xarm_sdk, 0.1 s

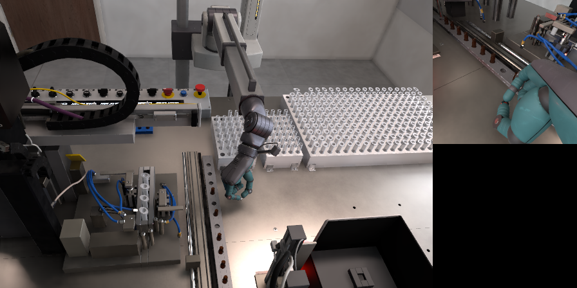R 991 -53 37, 39 19 -90, 44 -90 0, 0, tips 18 37 104, 19 57 104, 7 33 78, -8 29 70, -17 31 62. Camera 1540 -258 822, -70 14 -70, 12 99 8
arm.set_servo_cartesian([991.0, -53.0, 37.1, -179.7, -25.9, 25.7])
arm.set_gripper_position(0)
arm.move_thumb(18.4, 37.3, 103.7)
arm.move_index(19.3, 57.0, 103.8)
arm.move_middle(6.6, 33.1, 77.5)
arm.move_ring(-8.3, 29.5, 70.4)
arm.move_little(-17.2, 30.9, 62.1)

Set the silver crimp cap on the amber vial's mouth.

arm.set_servo_cartesian([991.9, -55.2, 39.0, -180.5, -26.8, 27.1])
arm.set_gripper_position(1)
arm.move_thumb(18.2, 37.9, 102.3)
arm.move_index(20.0, 54.0, 101.8)
arm.move_middle(6.5, 33.1, 77.3)
arm.move_ring(-8.5, 29.0, 69.8)
arm.move_little(-15.9, 30.7, 62.7)
